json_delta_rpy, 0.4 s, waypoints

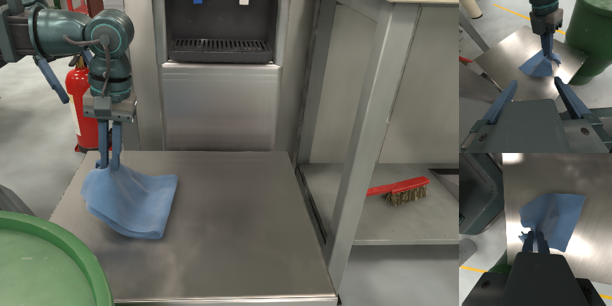R 330 -432 538, -10 10 -99, 70 -70 -14, 9. L 381 -275 621, 0 -76 -64, -100 0 0, 80. Camera 56 -971 909, 64 57 -52, 68 -74 3

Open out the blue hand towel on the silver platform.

{"right": {"position": {"x": 0.9, "y": 0.1, "z": -0.3}, "grip": 0.17}, "left": {"position": {"x": 0.1, "y": 0.0, "z": 0.0}, "rotation": {"roll": 0.1, "pitch": 0.0, "yaw": 0.0}}}
